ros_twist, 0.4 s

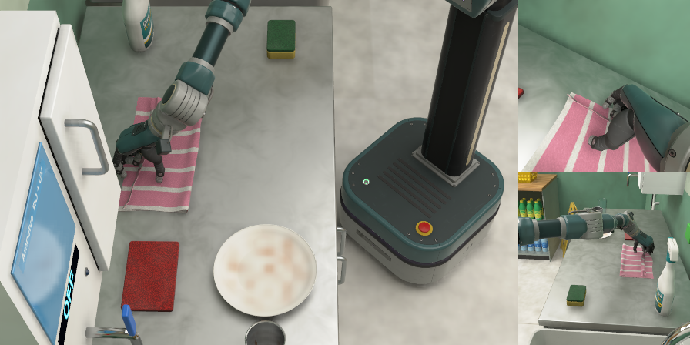R 792 -198 874, 16 11 -98, 62 -78 1, 43, tips 17 3 124, 15 78 125, 6 44 74, -10 40 66, -22 39 59. Camera 1262 746 2352, -37 -43 -83, -73 68 -3

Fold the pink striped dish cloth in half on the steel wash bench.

twist: {linear: {x: 0.001, y: 0.000, z: 0.000}, angular: {x: 0.00, y: 0.00, z: 0.00}}
gripper: {position: 0.000}
thumb: {thumb_x: 0.002, thumb_y: 0.069, thumb_z: -0.017}
index: {index_x: 0.006, index_y: -0.056, index_z: -0.017}
middle: {middle_x: 0.000, middle_y: 0.000, middle_z: -0.009}
ring: {ring_x: 0.000, ring_y: 0.000, ring_z: -0.007}
little: {little_x: 0.002, little_y: 0.000, little_z: -0.008}
